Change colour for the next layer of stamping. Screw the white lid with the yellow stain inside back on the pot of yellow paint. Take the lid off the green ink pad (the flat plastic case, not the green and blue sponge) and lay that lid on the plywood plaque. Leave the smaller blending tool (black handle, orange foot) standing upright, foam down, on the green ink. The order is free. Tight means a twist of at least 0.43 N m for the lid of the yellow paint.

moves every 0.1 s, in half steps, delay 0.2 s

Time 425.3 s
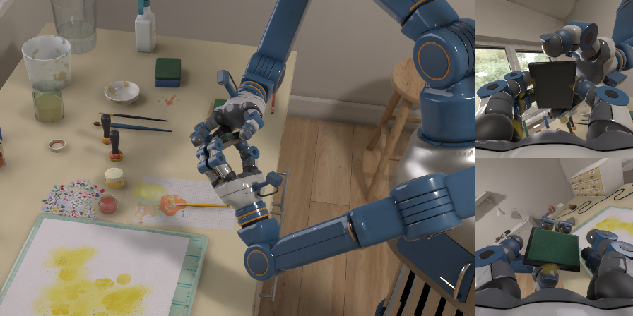C538 R505722543464507407426558533083t500446616i515553617m485552617e559664636 L505725539462437567567531567050t500536615i515464617m485464617e586712488

hold
hold
hold
hold
hold
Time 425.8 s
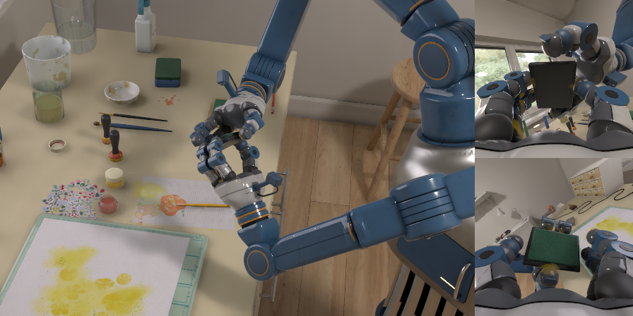C538 R505722543464507407426558533083t500446616i515553617m485552617e559664636 L505725539462437567567531567050t500536615i515464617m485464617e586712488

hold
hold
hold
hold
hold
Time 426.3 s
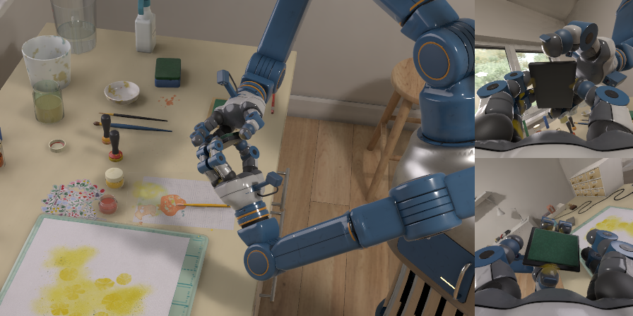C538 R505722543464507407426558533083t500446616i515553617m485552617e559664636 L505725539462437567567531567050t500536615i515464617m485464617e586712488

hold
hold
hold
hold
hold
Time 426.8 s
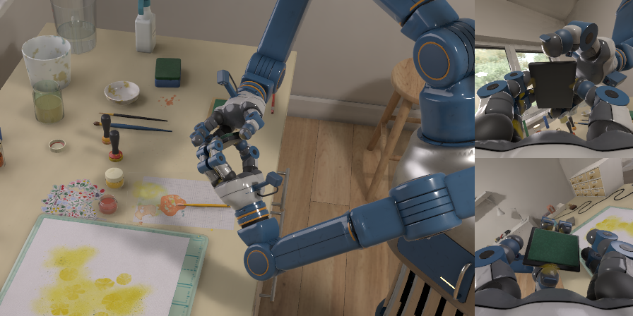C538 R505722543464507407426558533083t500446616i515553617m485552617e559664636 L505725539462437567567531567050t500536615i515464617m485464617e586712488

hold
hold
hold
hold
hold
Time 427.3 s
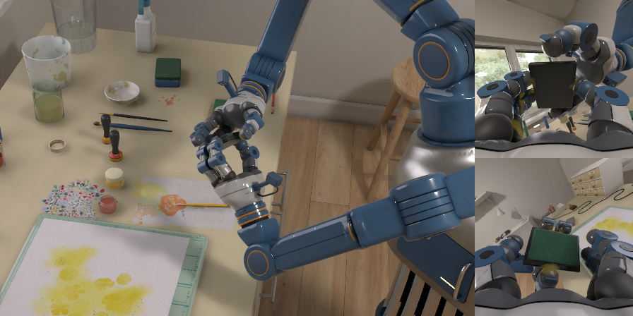C538 R505722543464507407426558533083t500446616i515553617m485552617e559664636 L505725539462437567567531567050t500536615i515464617m485464617e586712488

hold
hold
hold
hold
hold
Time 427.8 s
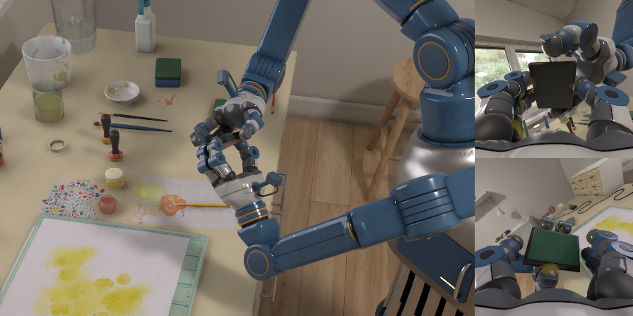C538 R505722543464507407426558533083t500446616i515553617m485552617e559664636 L505725539462437567567531567050t500536615i515464617m485464617e586712488

hold
hold
hold
hold
hold
